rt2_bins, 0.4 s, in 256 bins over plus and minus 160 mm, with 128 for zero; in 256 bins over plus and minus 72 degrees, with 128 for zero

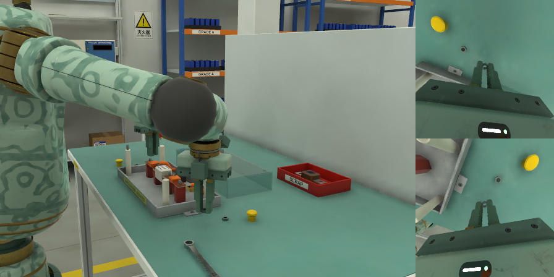R 405 -258 43, 0 0 -100, 71 -71 0, 12. L 465 245 44, 0 0 -100, 97 25 0, 12. Base. Camera 25 -1007 392, 45 87 -22, 89 -46 0

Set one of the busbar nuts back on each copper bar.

0 127 131 160 128 128 129 255 127 127 154 128 128 129 255 128 128 128
